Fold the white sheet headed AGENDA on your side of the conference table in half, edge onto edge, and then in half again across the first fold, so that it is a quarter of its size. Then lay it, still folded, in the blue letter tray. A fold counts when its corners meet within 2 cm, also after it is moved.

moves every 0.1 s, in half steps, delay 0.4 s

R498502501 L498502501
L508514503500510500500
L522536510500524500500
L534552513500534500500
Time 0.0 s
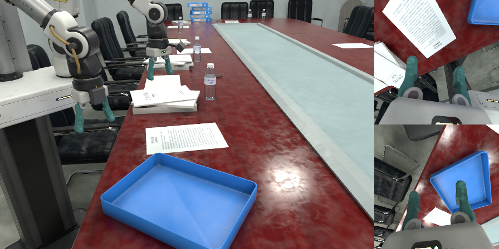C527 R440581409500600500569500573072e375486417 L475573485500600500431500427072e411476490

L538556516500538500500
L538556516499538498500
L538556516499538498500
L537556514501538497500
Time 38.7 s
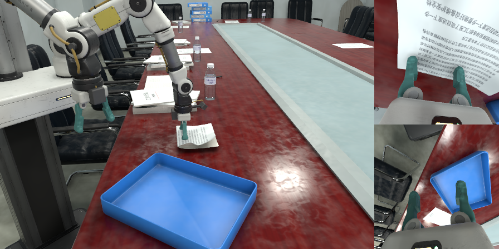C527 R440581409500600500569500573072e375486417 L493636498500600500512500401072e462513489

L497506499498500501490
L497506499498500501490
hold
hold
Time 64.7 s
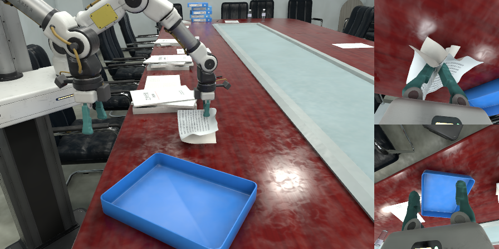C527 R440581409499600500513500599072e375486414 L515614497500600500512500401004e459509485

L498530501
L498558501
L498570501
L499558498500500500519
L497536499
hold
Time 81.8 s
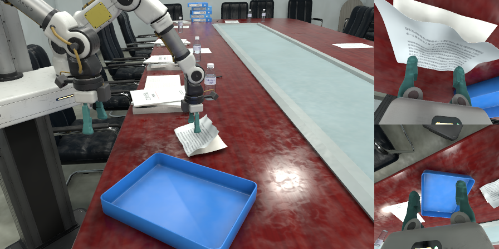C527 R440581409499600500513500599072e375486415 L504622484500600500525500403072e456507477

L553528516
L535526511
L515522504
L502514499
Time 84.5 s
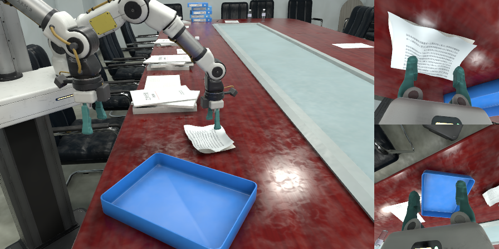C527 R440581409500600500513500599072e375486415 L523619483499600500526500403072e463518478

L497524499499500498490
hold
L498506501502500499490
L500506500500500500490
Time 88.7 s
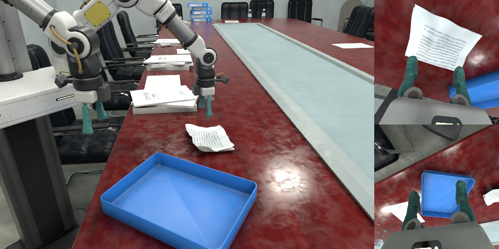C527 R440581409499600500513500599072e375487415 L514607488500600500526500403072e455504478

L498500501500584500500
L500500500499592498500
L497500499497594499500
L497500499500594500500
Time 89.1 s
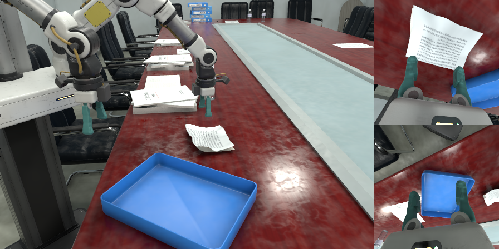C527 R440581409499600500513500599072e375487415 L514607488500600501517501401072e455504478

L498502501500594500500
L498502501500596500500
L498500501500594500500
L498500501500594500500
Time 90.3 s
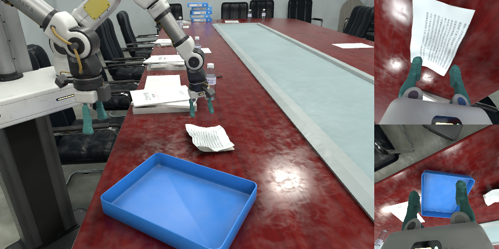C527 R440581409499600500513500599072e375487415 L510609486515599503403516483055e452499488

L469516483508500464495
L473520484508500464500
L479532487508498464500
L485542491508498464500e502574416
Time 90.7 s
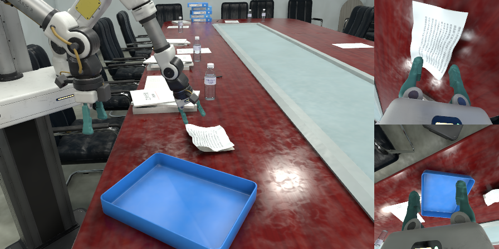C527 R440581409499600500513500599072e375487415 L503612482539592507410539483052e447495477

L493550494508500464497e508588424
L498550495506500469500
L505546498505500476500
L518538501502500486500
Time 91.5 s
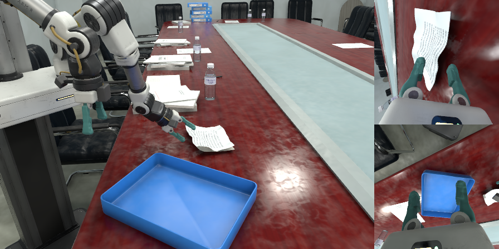C527 R440581409499600500513500599072e375487415 L499626479574566514436576488044e445518446

hold
L519504504
L536506508500500500478
L529504507
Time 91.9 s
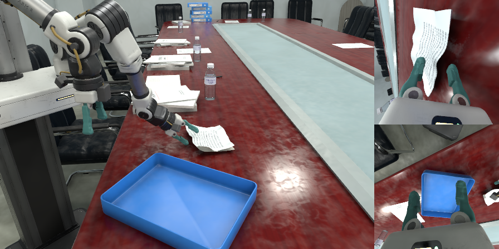C527 R440581409499600500513500599072e375487415 L502628479575564514437577488044e446523445

L510502502
L500500500
hold
hold
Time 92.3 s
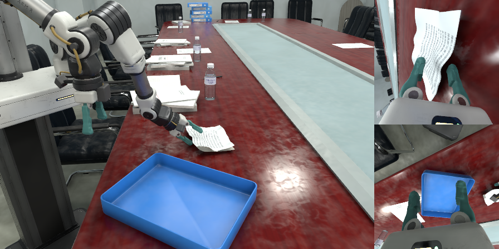C527 R440581409499600500513500599072e375487415 L506629480575564514437577488044e448524446

L498500501500500500478
L500502500
L501504502
L501502502
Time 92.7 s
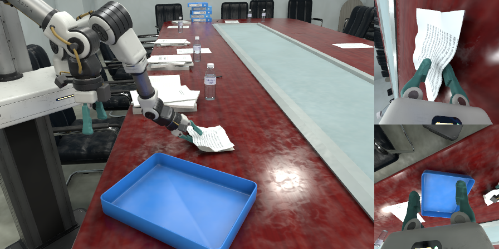C527 R440581409499600500513500599072e375487415 L507629480575564514437577488022e448524446

L500494500
L500464500500500496500
L498434501502500490500
L498416501502500486500
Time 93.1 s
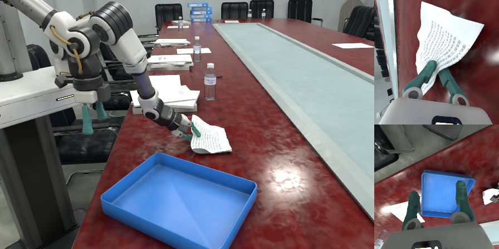C527 R440581409499600500513500599072e375487415 L507629480575564514437577488002e449525447

L498416501502500486500
L500416500502500486500
L500414500503500483500
L500414500504500481500
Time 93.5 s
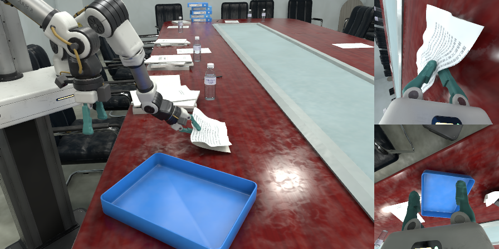C527 R440581409499600500513500599072e375487415 L507620480578561514440579489002e446519447

L498420501503500481500
L499448503501498488500
L499478503
hold
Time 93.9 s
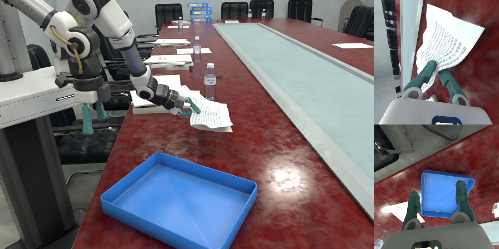C527 R440581409499600500513500599072e375487415 L507603480583553515448585490002e438508447

hold
hold
hold
hold
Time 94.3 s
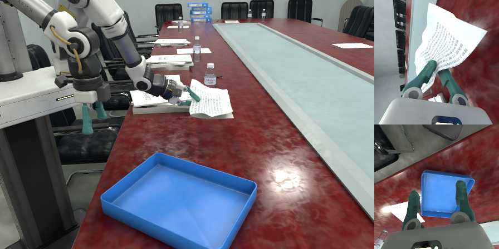C527 R440581409499600500513500599072e375487415 L507594480587547516453588491002e432501448

hold
L488502468501516502500
L477504434502530504500
L471504415502538504500e482482504
L470504413500538504500
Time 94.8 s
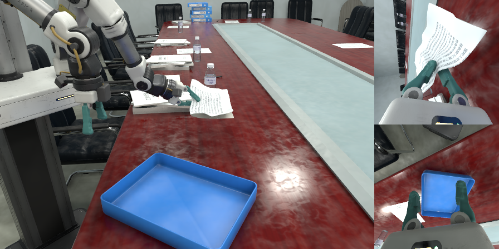C527 R440581409499600500513500599072e375487415 L507594480587547516453588491002e432501448

L469504415500538504500
L469504415501538506500
L468504414501538506500
L469504415501538506500
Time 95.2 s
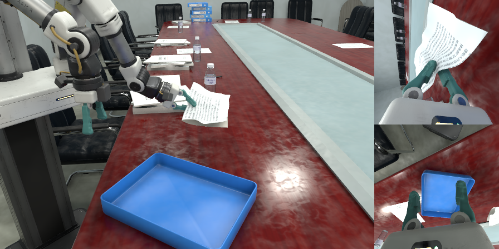C527 R440581409499600500513500599072e375487415 L503595467587549500451587501002e430499448

L468506418500536504500
L470512422500536504500
L474526433501530506500
L478546446501522506500
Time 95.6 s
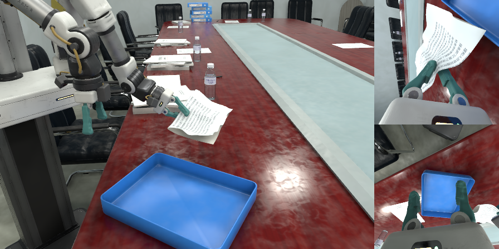C527 R440581409499600500513500599072e375487415 L497595450582553478449585515002e426496449

L484568463502512505500
L486578478502506505500
L491556491
hold
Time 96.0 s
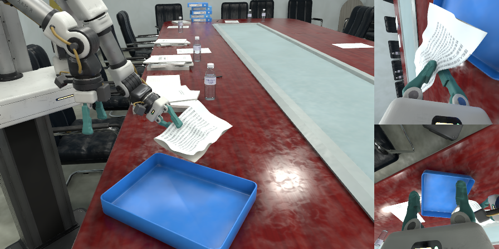C527 R440581409499600500513500599072e375486415 L491599435573556461451583526002e425497448

L498502501
hold
hold
hold
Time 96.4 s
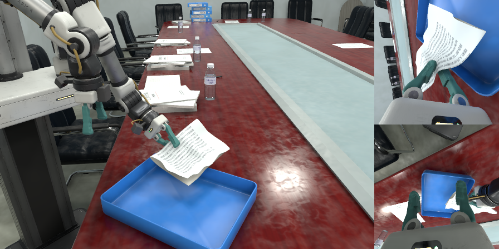C527 R440581409499600500513500599072e375486415 L489611431570558459449581529002e428507440

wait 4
L495520494
L490542487
L491554489
L492550497
L495530502
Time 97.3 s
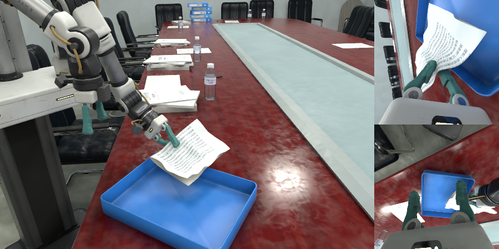C527 R440581409499600500513500599072e375486415 L489611431570559459449581529002e428507440

L497512503
hold
hold
hold
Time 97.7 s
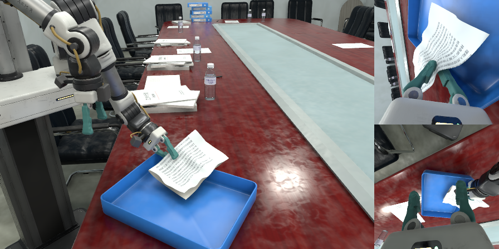C527 R440581409499600500513500599072e375486415 L488621429570558459449581529002e430516436

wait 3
L496500502500500500516
L495498502500500500534
L491494504
L484488509500500500537
L465472520
L451456528501500502504
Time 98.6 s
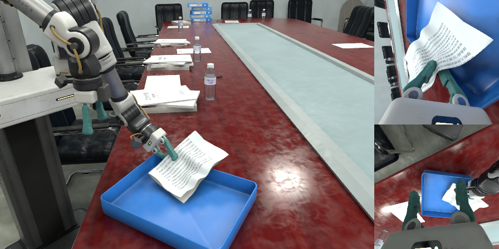C527 R440581409499600500513500599072e375486415 L488621430570559459449581529002e430517436

L460450524508500512500
L484452514515500524504
L501454506519500533500
L505456506520500535505
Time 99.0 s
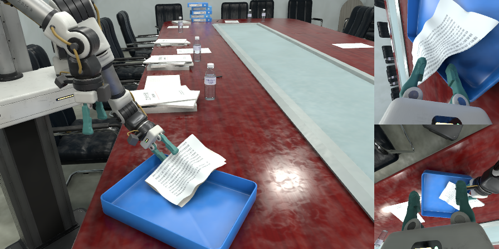C527 R440581409499600500513500599072e375487415 L485618431570559459449581529040e428514436

L512460501520500535500
L521468497520500535505
L535478491520500535500
L547484488521500532505
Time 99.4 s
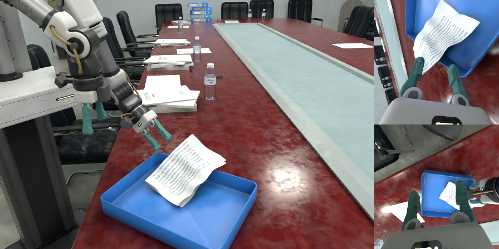C527 R440581409499600500513500599072e375487415 L480609435561571465439570536048e424498446

L556486484520500530500
L557488481519500533505
L555490480517500534500
L552492479517500534505
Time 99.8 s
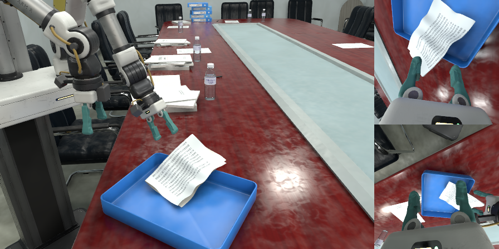C527 R440581409500600500513500599072e375486415 L483602434541588475424548544057e428488462

L552494479517500534500
L548494481518506531500
L530496489513544520500
L509498496506584508500
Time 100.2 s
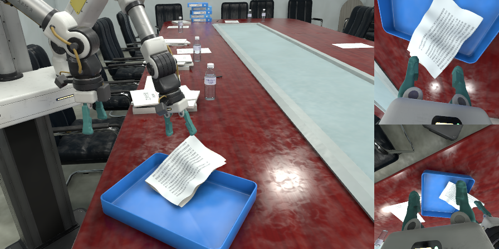C527 R440581409500600500513500599072e375486415 L495600430521597489416524549067e444494474

L499500503500606500500
L498500501499612498500
L498502501499612498500e502502505
L498500501500612500500
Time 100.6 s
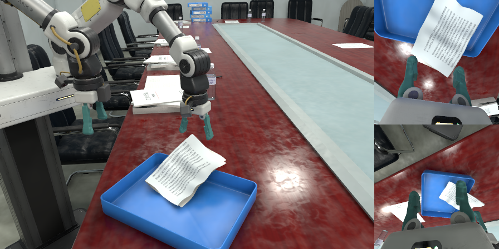C527 R440581409499600500513500599072e375486415 L504598427500600500420500559072e455506473

L498500501500612500500
L498500501500606500500e506504508
L498500501499570498500
L497500499499530498500
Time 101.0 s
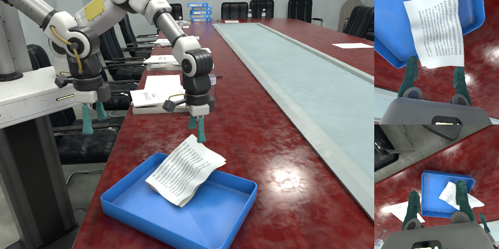C527 R440581409499600500513500599072e375487415 L504598427500600500482500598072e457508476

hold
hold
hold
R509510511490492491500
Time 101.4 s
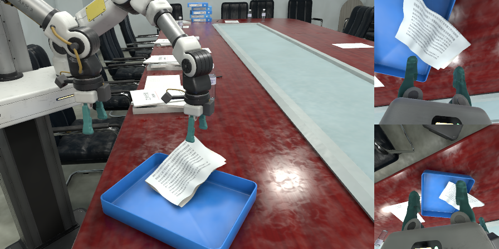C527 R440581409499600500513500599072e375486415 L504598427500600500548500588072e458508477

R521518523480484485495
R530522533476478480500
R530522533473476479493
R530522533473476479500
R531520530473478479500
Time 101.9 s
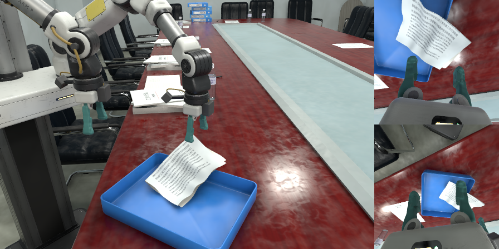C527 R441582410501600498511502599072e375486415 L504598427500600500550500587072e458508477

R531520530475478478500
R530522533475478478495
R530522533474478481500
R530520533474478481500
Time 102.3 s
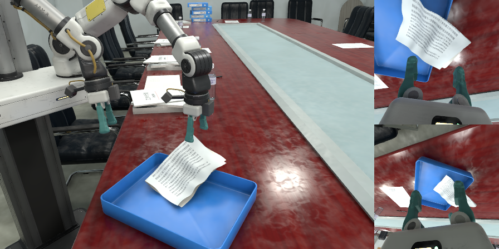C527 R447586416516597481497519598065e378487422 L504598427500600500550500587072e458508477

R530520533473476479500
R530520533473476479495
R531520535473476479500
R531518535475478478500
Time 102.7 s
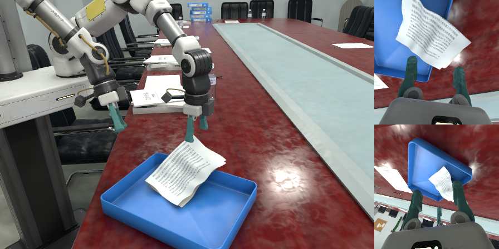C527 R454591422532589469486537592060e381490431 L504598427500600500550500587072e458508477

R530518533475478478500
R530518533473478479496
R534522531473478479500
R536526526477480482497
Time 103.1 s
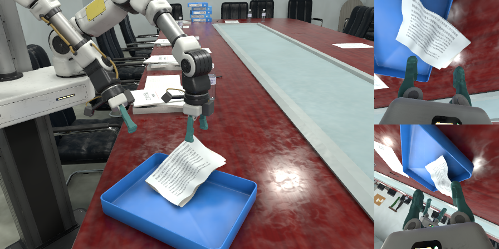C527 R460595429549578460478555581055e384495445 L504598427500600500550500587072e458508477

R542538512483484486500
R550550495489488490500
R559566476494494492500
R560568469
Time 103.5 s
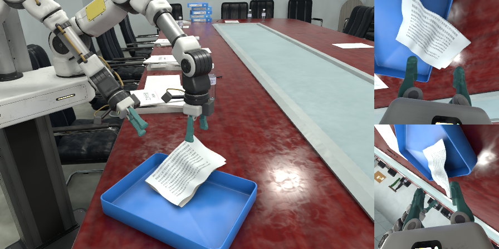C527 R467599435565563456475571566051e385504458 L504598427500600500550500587072e458508477

R540546476499498498500
R515520489500498500497
hold
hold
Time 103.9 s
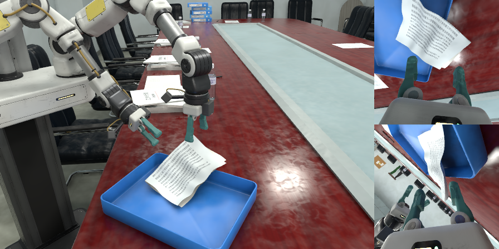C527 R477608435572554457476578557048e392518462 L504598427500600500550500587072e457508477

hold
hold
hold
hold
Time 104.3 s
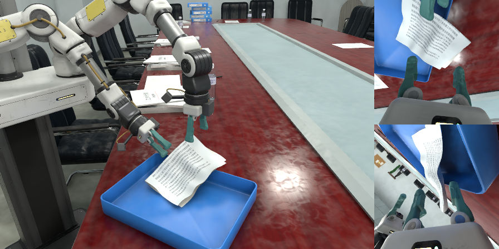C527 R482614432573553457476579557048e396525460 L504598427500600500550500587072e458508477

hold
R509506491500500500487
R519514485500500500477
R523518483
R520518487500500500460
R513512490500500500463
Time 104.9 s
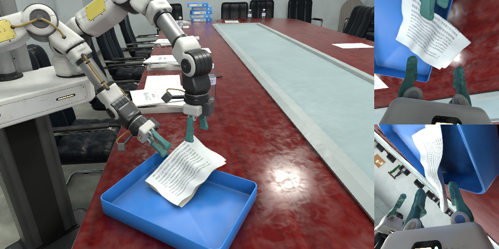C527 R482614432573553457476579557045e396525460 L504598427500600500550500587072e458508477

R506506495
hold
R499496503
R501492508494494505500
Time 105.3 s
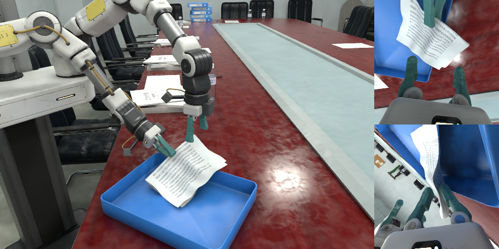C527 R487618428573554457476579557002e399530457 L504598427500600500550500587072e458508477

R507488515486486513500
R509490520481482517500
R509492520481482517500
R508498518482484514500
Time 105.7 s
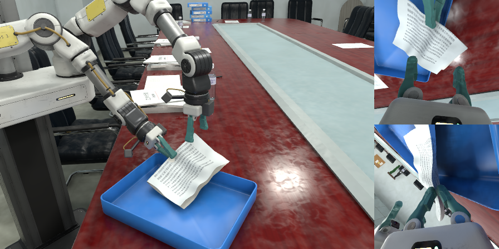C527 R488617429573554457474579555002e399530457 L504598427500600500550500587072e458508477

R507502516484486514500
R505510515484486514500
R506510513488488512500
R501508508492492508500
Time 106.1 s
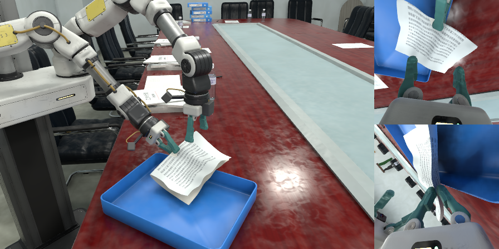C527 R490616432571557459460581543002e399529457 L504598427500600500550500587072e458508477

hold
R498502501
hold
hold
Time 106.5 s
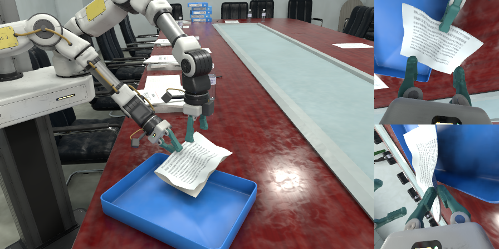C527 R491617435570559459450581531002e400531455 L504598427500600500550500587072e458508477

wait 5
R499502503500494500500 L519532494
R502502504500490500500 L538562487e524560470
R502504504500488500500 L535582489e524568465
R502504504500490500500 L515576493
L501570497
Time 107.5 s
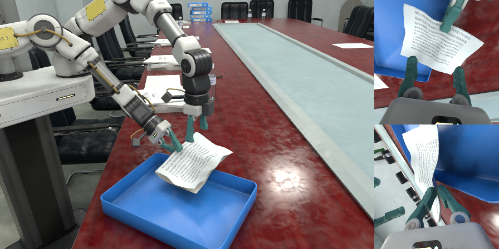C527 R491617435570559460449581530002e400531455 L505598427500600500550500587072e458508477

L498566501
L498556501
L498542501
L497532499
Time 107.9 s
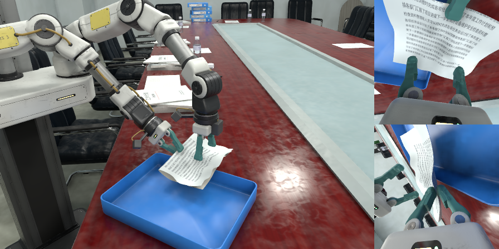C527 R492618436573559465447581526002e400531456 L510613425500600500550500587072e462520472

L497528499
L497518499
L498510501
hold
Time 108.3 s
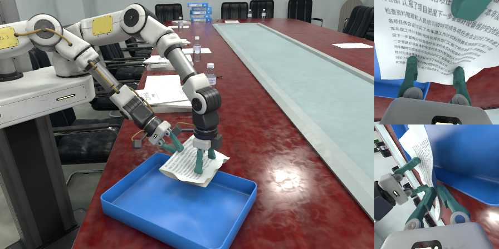C527 R492618436573559465447581526002e400531456 L510623425500600500550500587072e463527470

hold
L497502499
hold
R496500502
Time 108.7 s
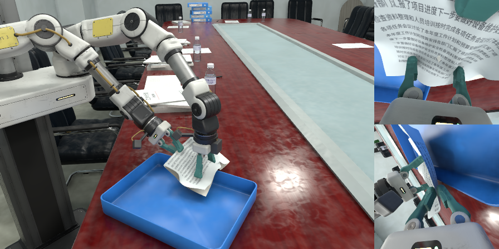C527 R492618436573559465447581526002e400531456 L510626425500600500550500587072e464529469

hold
hold
R497500503
hold
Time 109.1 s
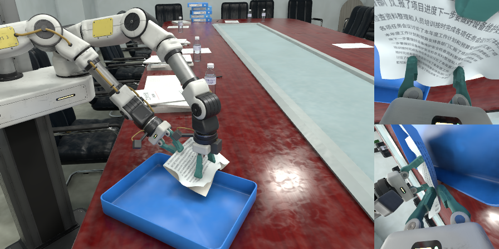C527 R492618436573559465447581526002e400531456 L510627425500600500550500587072e464529469

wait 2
L499478498
L501454497500500500490
L502438499500500500490
L501440502500500500478
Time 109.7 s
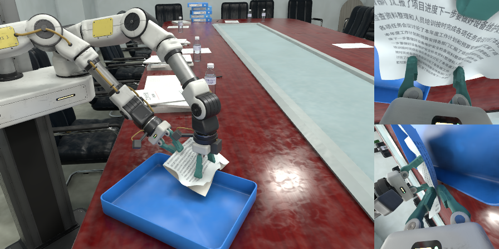C527 R492618436573559465447581526002e400531456 L510627425500600500550500587072e464529469

L501460502
R497502499 L498484501
hold
L497500499500500500480
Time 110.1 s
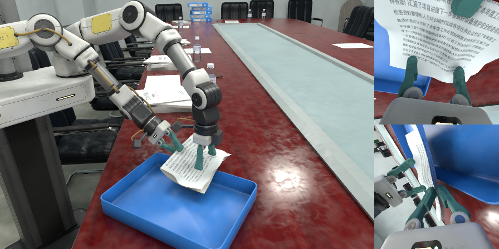C527 R492618436573559465447581526002e399531456 L511618424500600500550500587071e463525470

hold
hold
hold
L498502501
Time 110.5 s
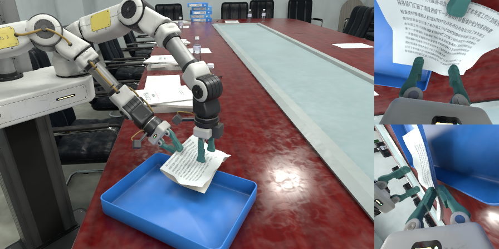C527 R492618436573559465447581526002e399531456 L511614425500600500550500587046e462522471

L498518501
L498536501
L497542499
L497536499
L497526499
